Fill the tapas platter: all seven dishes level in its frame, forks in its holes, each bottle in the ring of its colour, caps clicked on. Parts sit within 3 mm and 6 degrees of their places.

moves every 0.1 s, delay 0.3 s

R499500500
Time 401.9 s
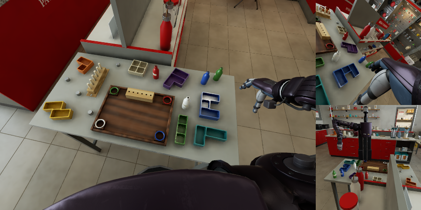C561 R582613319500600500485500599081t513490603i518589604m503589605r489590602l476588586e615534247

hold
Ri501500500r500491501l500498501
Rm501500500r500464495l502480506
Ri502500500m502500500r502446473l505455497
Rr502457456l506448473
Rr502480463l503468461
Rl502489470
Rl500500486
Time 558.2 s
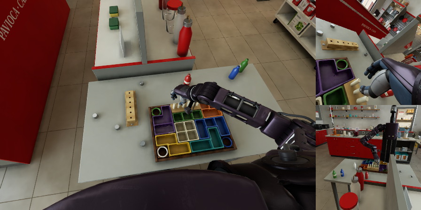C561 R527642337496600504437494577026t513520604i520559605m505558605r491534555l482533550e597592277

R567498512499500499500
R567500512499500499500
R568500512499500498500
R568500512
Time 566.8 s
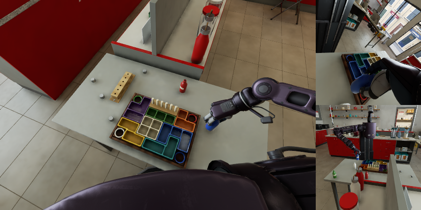C561 R550632299500600500404500473029t512518604i519559605m504559605r492534548l482535543e613566265

R457539463500474500500e467549520
R472535476500483500500e475532513
R486524488500491500500
R496511496
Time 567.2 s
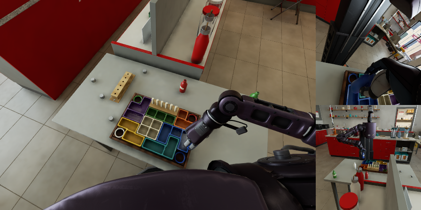C561 R530640282499600500425500434029t512518604i520559605m504559605r492535547l482535543e602588272

hold
R499500499
hold
hold
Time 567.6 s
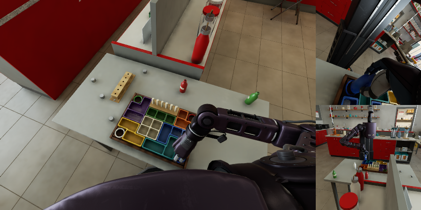C561 R525648277500600500433500426029t512518604i520559605m504559605r492535547l482535542e598593273

R499502500499500500500
R499505500
R499510500
R498513500
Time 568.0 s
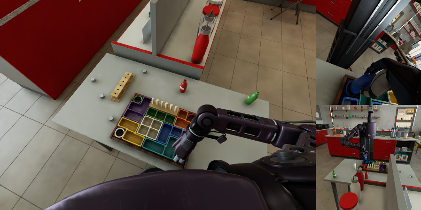C561 R525649277500600500433500426029t512518604i520559605m504559605r492535547l482535542e598593273

R499516500
R499515500
R500512500
R499508500
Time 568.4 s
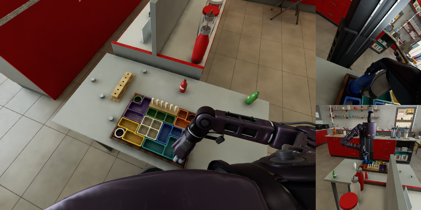C561 R525653277500600499433499426029t512518604i520559605m504559605r492535547l482535542e597594272

hold
hold
hold
R499500500499500500500t501512498i499494499m500494499
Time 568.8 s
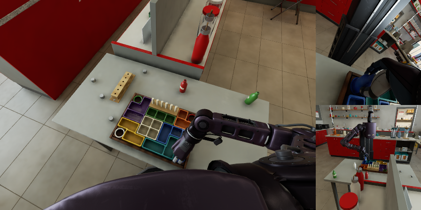C561 R525657277500600499433499426029t512518604i520559605m504560605r492535547l482535542e596596271

Rt501500500i500499500m500499500
Rt500498500i500502500m500502500
Rt500496500i500504500m500504500
Rt500491500i500511500m500511500r500500501l500500501
Rt500487500i500514500m500513500r500499503l501499504
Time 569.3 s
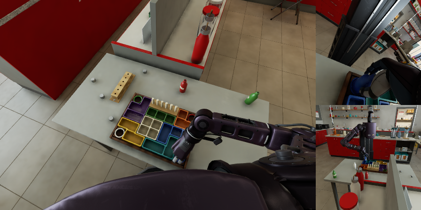C561 R525657277500600498433498426032t512516605i520560606m504561605r492535547l482535542e596596272

Rt500491500i500510500m501509500r500499506l500499503
Rt500496500l501499505
hold
Rt501501500r500500502l500499503
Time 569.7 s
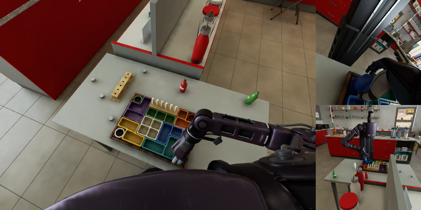C561 R525657277500600498433498426056t512505605i520573606m505573605r492534550l482534545e596596272

Rr500500502
Rl500500501
Rr500500502
hold
Rl500500501
R499499500
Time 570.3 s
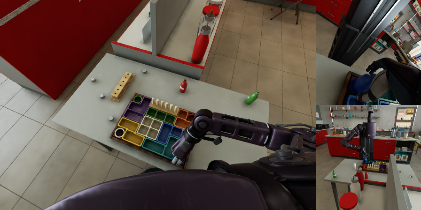C561 R525657277500600498433498426056t513505605i520574606m505573605r492534555l482533549e596596272

R499492500
R499482500
R500466500500501499500e510482508
R503456503500503499500e514473511
R513463510500511500500e522464502
R525478519500521500500
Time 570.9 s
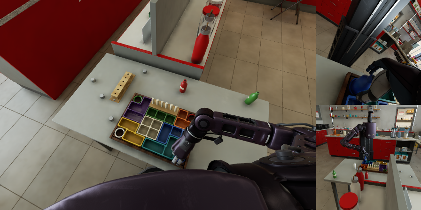C561 R525653277499600498433498426056t513505605i520574606m505574605r492534556l482533550e598593273

R537491527500530500500
R545497533500536500500
R548499536500539500500
R549500537500540500500
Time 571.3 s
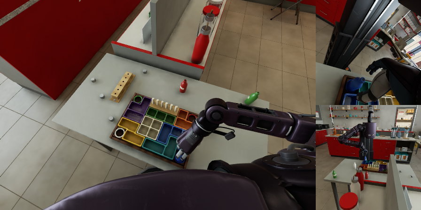C561 R531640282500600499420499439056t513505605i520574606m505574605r492534556l482533550e607578271

R548500537500539500500
R548500537501539499500
R549500537501540499500
R548500536501540499500
